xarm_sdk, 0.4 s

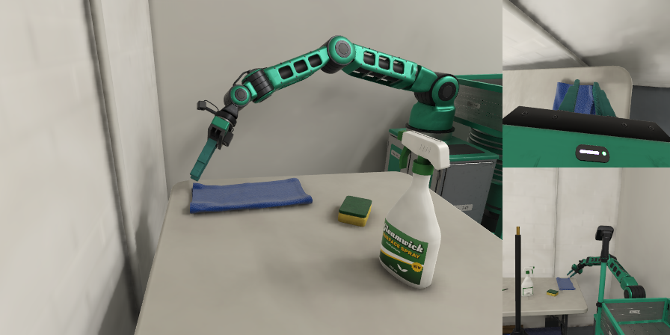R 1182 289 791, 49 53 -70, 5 -81 -58, 33. Camera 1121 1230 1169, -10 -93 -36, -99 11 0
arm.set_servo_cartesian([1182.3, 289.3, 791.0, -140.4, -25.0, -15.7])
arm.set_gripper_position(222)

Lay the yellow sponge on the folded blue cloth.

arm.set_servo_cartesian([1162.0, 284.0, 853.6, -144.0, -24.5, -14.2])
arm.set_gripper_position(335)
